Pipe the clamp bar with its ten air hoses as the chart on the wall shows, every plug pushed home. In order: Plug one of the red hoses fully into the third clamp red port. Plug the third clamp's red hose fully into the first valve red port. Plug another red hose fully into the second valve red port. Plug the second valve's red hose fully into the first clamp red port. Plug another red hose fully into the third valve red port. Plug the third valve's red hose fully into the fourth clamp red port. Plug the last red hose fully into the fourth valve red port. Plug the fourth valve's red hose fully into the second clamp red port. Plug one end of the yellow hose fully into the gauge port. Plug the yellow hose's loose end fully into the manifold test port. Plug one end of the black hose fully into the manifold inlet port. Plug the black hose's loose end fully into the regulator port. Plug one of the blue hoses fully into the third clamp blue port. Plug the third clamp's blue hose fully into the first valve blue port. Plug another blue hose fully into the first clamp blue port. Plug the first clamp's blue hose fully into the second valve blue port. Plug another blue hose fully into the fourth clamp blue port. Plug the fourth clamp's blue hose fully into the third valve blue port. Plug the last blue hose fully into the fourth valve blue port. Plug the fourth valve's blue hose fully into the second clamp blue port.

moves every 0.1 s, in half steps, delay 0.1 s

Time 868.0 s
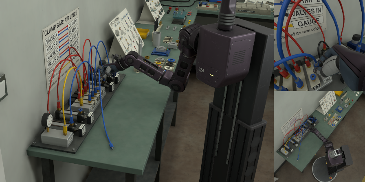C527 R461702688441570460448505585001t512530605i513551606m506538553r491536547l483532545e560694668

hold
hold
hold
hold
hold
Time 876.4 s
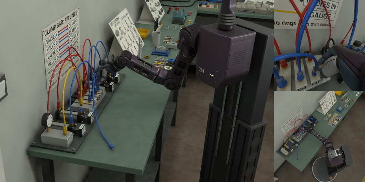C527 R459705684459587472444500583000t513530604i515545605m505538554r491536547l482535543e554693670

R500492496t500509498i500491497
Rt501506498i501494498m501500500l500500501
Ri501494498m500500502r500500502
Rt501505498i501494498
Rt501503499i500498499m499500503r500498502l501499503
R503496499t501498500i500504500m500498504r500498503l500499503
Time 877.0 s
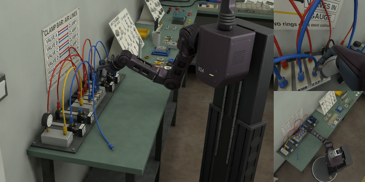C527 R459705684458587472444500583000t512529604i514546606m505538555r492536549l482535544e553692670

R510490503t501494500i499508499m500499504r500497504l501499505
R519484511t501494500i499509499m500500502r500500505l500499504
R533480519i499507500m500500502
R545482522501498498500i500503500m500500502r500501503e543486537
R570504500507486492500m500500502e572486536
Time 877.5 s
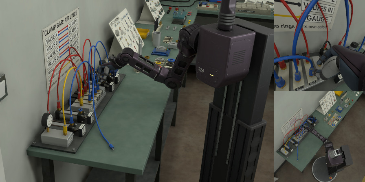C527 R463701687458586472444500583010t513524604i513555605m505537559r492534555l482533549e558691674

R590526470513474489500m500500502
R594542440515464486500m500500502
R586544421515456486500
R576542408513452489500
R566538400510450494500
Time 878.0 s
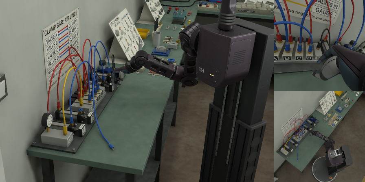C527 R485709675475593473423497564010t513523604i513555605m505536562r492534556l482533550e581689675

R553530392507448500500
R542522386503446502500
R531514381500444507500
R521508378497446512500
R512502379496448519500
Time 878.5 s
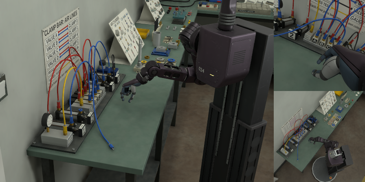C527 R497715648485594469403493524010t513523604i513555605m505536562r492534556l482533550e590687674

R506496376494450522500
R501490377495452525500
R499486376494452526500
R496484377492454530500
R495482379492454533500
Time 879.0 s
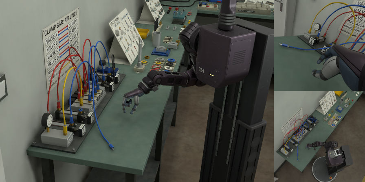C527 R498713618482589459405473483010t513523604i513555605m505536562r492534556l482533550e585689673

R496478381493456535500
R498474382493458535500
R501472384494460538500
R502472387493460543500
R503474393494460545500
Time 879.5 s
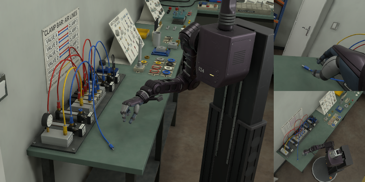C527 R498706588473580446429445455010t513523604i513555605m505536562r492534556l482533550e570694670

R506474396496460546500
R507476402496460546500
R509478407498460550500
R506482420497464552500
R505486429498464555500
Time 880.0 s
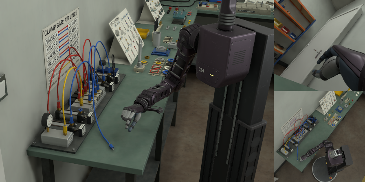C527 R499700564464565433475424440010t513523604i513555605m505536562r492534556l482533550e548693666

R504492439500464556500
R498496448501466557500
R493502461504466556500
R489504472504466556500
R483508485504466556500
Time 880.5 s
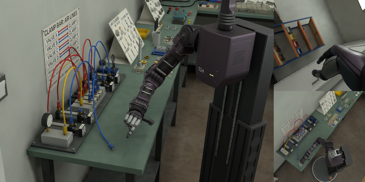C527 R499698550459546421530425441010t513523604i513555605m505536562r492534556l482533550e523683661

R477510496506464557500
R471514506508462556500
R467516516511460553500
R465518528513458549500
R464518537516456547500
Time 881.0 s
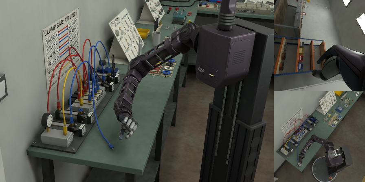C527 R493701551467532411577454455010t513523604i513555605m505536562r492534556l482533550e506668657

R465518547522456541500
R466518554527454537500
R466518561532454533500
R468518565537454527500
R471516564539458521500
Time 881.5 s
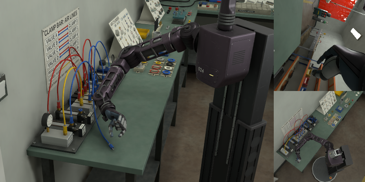C527 R485706564491543410598490485010t513523604i513555605m505536562r492534556l482533550e497654653

R476512560538464518500
R481512547534472513500
R487510534527480509500
R494506518516490505500
hold
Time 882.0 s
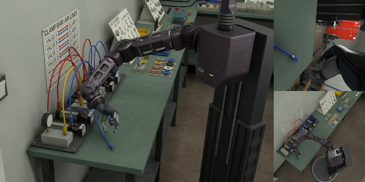C527 R480710578506566425599503510010t513523604i513555605m505536562r492534556l482533550e493648649

R503500499
hold
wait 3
R505500499
R507500500
hold
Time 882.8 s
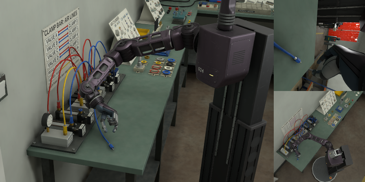C527 R480711578506567426599503511010t513523604i513555605m505536562r492534556l482533550e493648649

hold
hold
R504520500
R504542500
R507554500
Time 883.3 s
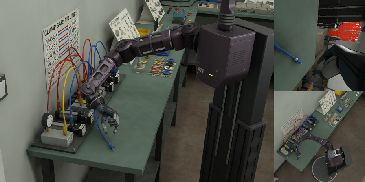C527 R481715578506567426599503511010t513523604i513555605m505536562r492534556l482533550e494650647

R507550500499500502500
R505532499
hold
hold
hold
hold
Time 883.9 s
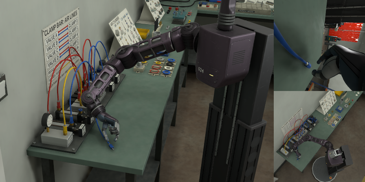C527 R481722578505567426599503510010t513523604i513555605m505536562r492534556l482533550e495654645

hold
R502498501
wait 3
R502512497500502500500t500499500i500501500
R502526492
R502532492501502498500
R503526495
R504520498
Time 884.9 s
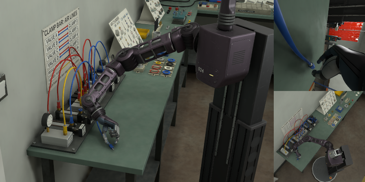C527 R481726577505567426600503509012t513522604i513556605m505536562r492534556l482533550e496658641

R503512499
R503506499
hold
hold
Rt500505500i500497500
R500502500
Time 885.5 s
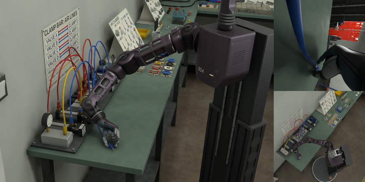C527 R481729577505567426600502509012t513522604i513556605m505536562r492534556l482533550e497659640

hold
Rt500504500i500496500
Rt500504500
Rt500504500i501495500
R501496498t500506498i501492498r500500499
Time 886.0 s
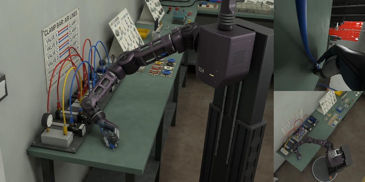C527 R481729577505567426600502509005t513528605i512555606m505536562r492534556l482533550e497659639

R501488498t502521491i504477491m500500498r500500498l501500499
R501478498t505533481i507467481m500500497r500500497l501500498
R503470499t503525488i505475488
R504478500t502516493i503483493m500500497r500500498l501500498
Rt502511495i502489495m500500497r500500498l501500498
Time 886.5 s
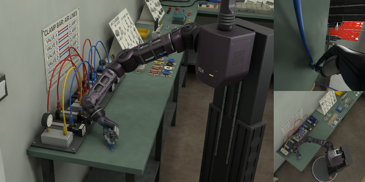C527 R481725577505567426600503509000t512538601i514544602m506537559r492534553l482533548e496656643

R501498498t503516493i503484493r500500498
R501498498t500497503i499503503m500500504r500500503l500500503
hold
Rt501499502i500500501
Rt501502501i501496500
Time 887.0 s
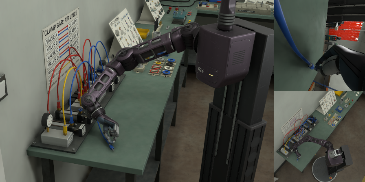C527 R481724577505567426600503509000t512535604i513547606m506536561r492534555l483533549e496656643

R503496499t500491500i499504500
R503490499t500488500i499509500
R501486498
R501490498
hold
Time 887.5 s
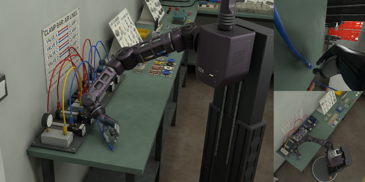C527 R481723577505567426600503509008t512525604i513554606m506537562r492534555l482533550e495655644

R503498499
hold
hold
R501476498
R499452497500498500500
R499440497500496500500
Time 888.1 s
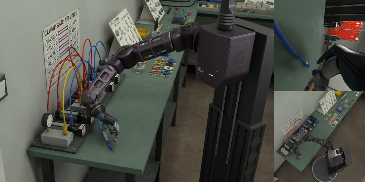C527 R481718577505567426600503510010t512523604i513555606m506537562r492534555l482533550e495652645

R501444498500496500500
R502464497
R501484498500498500500
hold
hold
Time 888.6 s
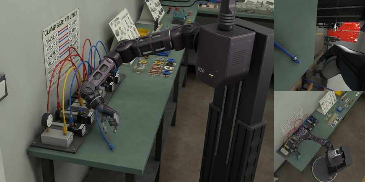C527 R480710576507567426599503512010t512523604i513555606m506537562r492534555l482533550e493648647

hold
R504522500
R507542500
R507554500499500502500
R506552501
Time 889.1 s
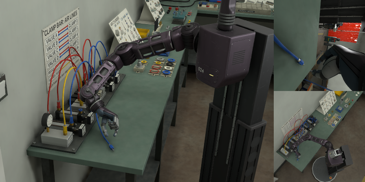C527 R481717576507567426599503512010t512523604i513555606m506537562r492534555l482533550e494652645

R504534500
hold
R503500499
hold
hold
R504514498500502500500t500499500i500501500
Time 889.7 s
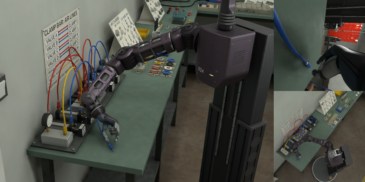C527 R481722577507567426599503512010t512523604i513555606m506537562r492534555l482533550e495655643

R503528495
R503530495
R502524497
R503518499500502500500
R503514499
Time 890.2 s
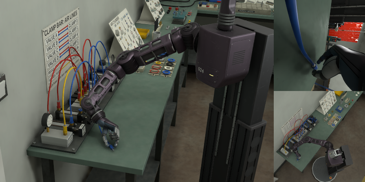C527 R481728576506567426599503511011t512523604i513556606m506537562r492534555l482533550e497659639

hold
hold
hold
Rt500505500i500495500
R502502497
Rt500505500i501494500
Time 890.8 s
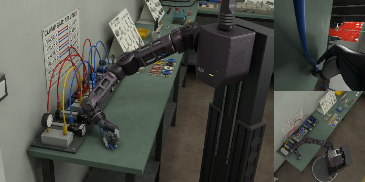C527 R481729576506566425599503510007t512526604i513554606m506537562r492534555l482533550e497660639

R502502497502500501500t500505500i501493500
Rt501507498i502490497
Rt503523491i505476489m500500498r500500498l500500499
Rt505535480i508464477m500500497l500500498
Rt506537477i509464475r500500497
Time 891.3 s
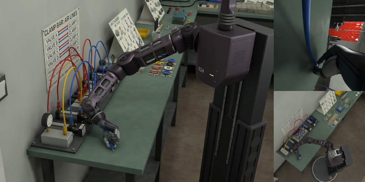C527 R482729576506567426599503510002t513529604i513549605m506537560r492534554l482533549e497660638

Rt506537477i509464475m500500497l501500498
Rt505536478r500500498l501500498
Rm500500497r500500498
Ri509463475r500500498l500500498
R502500501
R502494501m500500498r500500498l500500498
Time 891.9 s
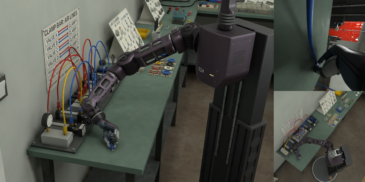C527 R481729576506567426599503510000t513531604i513550605m506537556r492534550l482533545e497660638

R503484499
R503472499t504533481i508465478m500500498r500501498l500501499
R503472499t503526487i506471484m500500498r500501498l500501499
Rt501518492i504478490m500500498l500501499
Rt501516494i504481492m500501498l500501499
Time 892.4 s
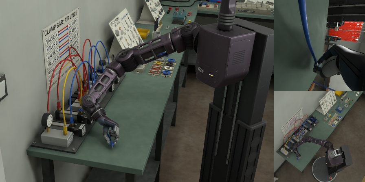C527 R482724576506567426599503510001t514530604i513550605m506537553r492534548l482534543e496657642

Rt500517493r499501499
hold
hold
Rr500501500l502497503
hold
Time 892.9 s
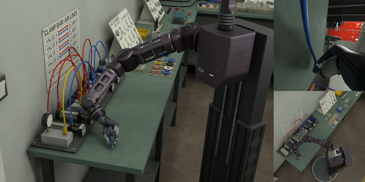C527 R481724576506567426599503510002t514529604i513550605m506538552r492536548l483532545e496657642

hold
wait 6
R500486500505498508500
R498470499513494517500
R497456498524490530500
R496448500534488541500
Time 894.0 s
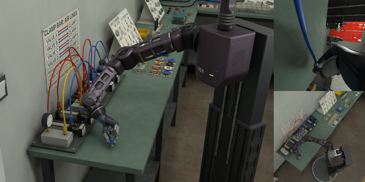C527 R481721576502572430599510513002t514529604i513550605m506538552r492536548l483532545e494650644

R493442503538484546500e476408502
R490438508537482548500
R489436514536480549500
R489438522534478548500
R488434532531474549500
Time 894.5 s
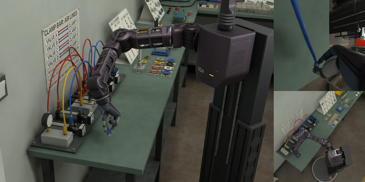C527 R477707579478586453584541535002t514529604i513550605m506538552r492536548l483532545e489629644

R488434544530470548500
R486436559527466544500
R483438576524462542500
R480448593517458534500
R477458605513456529500
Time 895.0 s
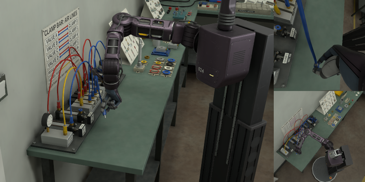C527 R472691593456581462549557566002t514529604i513550605m506538552r492536548l483532545e491615655

R474476610510456527500e542494613
R471492608510454527500
R465508598511456528500
R462522584518458529500
R458530566524460533500e532540552
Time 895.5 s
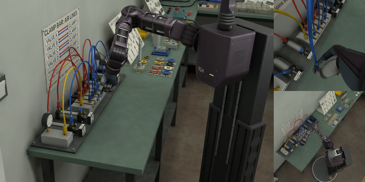C527 R464688620454574451505557582002t514529604i513550605m506538552r492536548l483532545e503618680

R459534550530464536500e517540526
R456536534535470539500e497532501
R456536523538474539500
R459536510540476535500
R461534503537480531500e475530460
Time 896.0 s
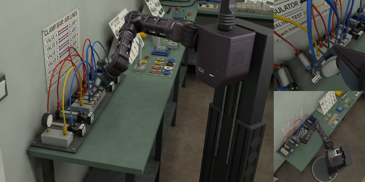C527 R453696630445571457466528590002t514529604i513550605m506538552r492536548l483532546e502625680

R469528498530488525500
R476524497520492517500
R486514496
R497504498503500502500
hold
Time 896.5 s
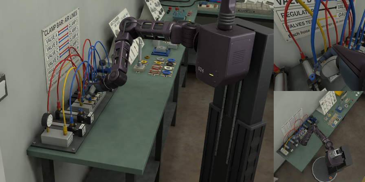C527 R446702630438570465455505589002t514529604i513550605m506538552r492536548l483532546e499630673

hold
R501500498
R501500498
hold
hold
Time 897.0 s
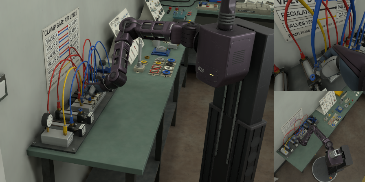C527 R446702630438570465456505589002t514529604i513550605m506538552r492536548l483532546e499630673

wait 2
R495504485496500491500
R486510473494500483500
R488512474495500485500
R494510483498500492500
R500508493
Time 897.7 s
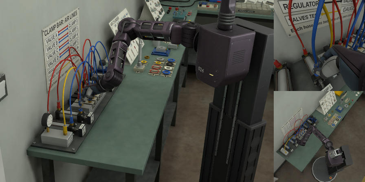C527 R444705626444574463457512589002t514529604i513550605m506538552r492536548l483532546e497629670

R501506498
R503508499
R503510499
hold
hold
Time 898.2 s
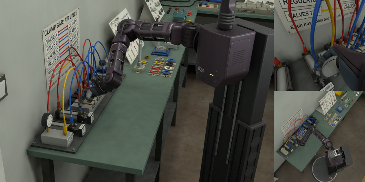C527 R443707626444574463457512589002t514529604i513550605m506538552r492536548l483532546e496630669

hold
R503508499
R503512499
R503512499
hold
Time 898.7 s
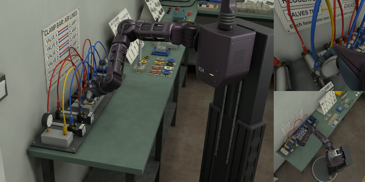C527 R444708626444574463457512589002t515529604i513550605m506538552r492536548l483532546e496631668

hold
hold
hold
R501506498497500501500
R501508498
R501510498497498501500
